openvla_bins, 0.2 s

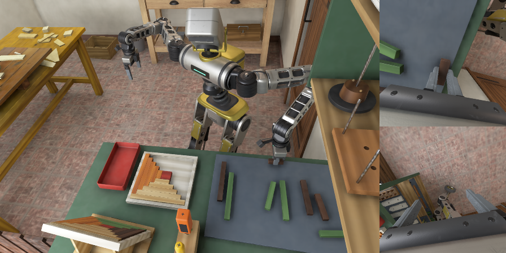R -318 -319 1550, 8 68 72, 27 -72 65, 110. L 389 151 1213, 9 69 72, 12 -73 67, 21. Base. Camera 1049, -8 -69 -72

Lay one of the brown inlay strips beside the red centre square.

128 128 128 128 128 128 255 125 121 119 128 128 128 27 128 128 128
